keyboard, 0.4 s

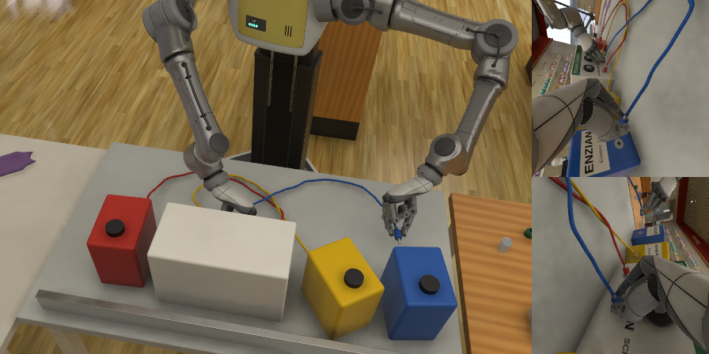R -28 1020 715, -11 76 -64, 99 0 -17, 6, tips 15 31 134, 19 58 136, 7 48 67, -11 47 60. L 381 996 745, 2 79 -61, 100 0 2, 4, tips 16 -36 135, 17 -64 136, 7 -49 67, -11 -47 60. Base. Camera 1076, 3 74 68, 100 -5 0

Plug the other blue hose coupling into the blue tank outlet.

R> x6 L> a1 f7 s16 i1 e1 x4
